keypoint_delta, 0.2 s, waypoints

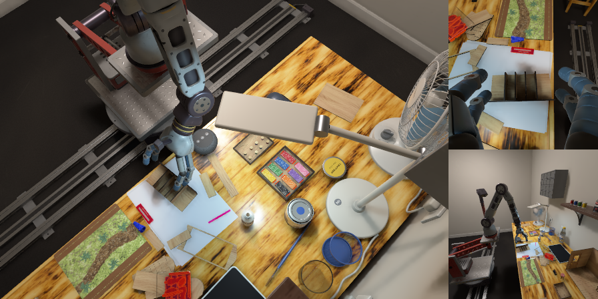R -217 874 310, -42 75 -51, -76 0 65, 103, tips 18 -60 147, 18 60 146, -18 60 146, -18 -60 147. Camera 980, -5 92 39, 100 6 0

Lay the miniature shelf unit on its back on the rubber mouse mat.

R494514489503500498496500504t500500500i500500500m500500500r500500500
